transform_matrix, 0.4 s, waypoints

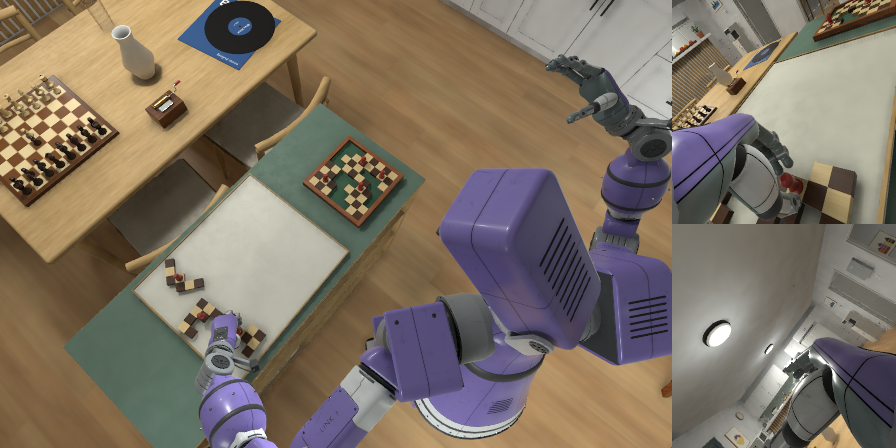R 414 -200 546, 0 99 16, 97 -4 24, 96, tips 15 -12 123, 21 106 124, 4 106 125, -13 107 122. L 134 568 49, 0 0 -100, -100 -2 0, 29, tips 15 -25 125, 24 -69 125, 7 -69 126, -10 -40 66. Base. Camera 5 338 1134, 34 -8 -94, -18 -98 2
right matrix: -0.243 0.970 0.003 0.414 -0.158 -0.043 0.987 -0.200 0.957 0.239 0.163 0.546; gripper: 0.096; thumb: 0.015 -0.012 0.123; index: 0.021 0.106 0.124; middle: 0.004 0.106 0.125; ring: -0.013 0.107 0.122
left matrix: 0.021 -1.000 0.002 0.134 -1.000 -0.021 -0.004 0.568 0.004 -0.001 -1.000 0.049; gripper: 0.029; thumb: 0.015 -0.025 0.125; index: 0.024 -0.069 0.125; middle: 0.007 -0.069 0.126; ring: -0.010 -0.040 0.066
base: 0.000 0.000 0.000

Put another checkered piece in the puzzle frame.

left matrix: 0.020 -1.000 0.001 0.134 -1.000 -0.020 -0.004 0.568 0.004 -0.001 -1.000 0.049; gripper: 0.015; thumb: 0.015 -0.032 0.125; index: 0.024 -0.061 0.126; middle: 0.006 -0.060 0.126; ring: -0.010 -0.040 0.065
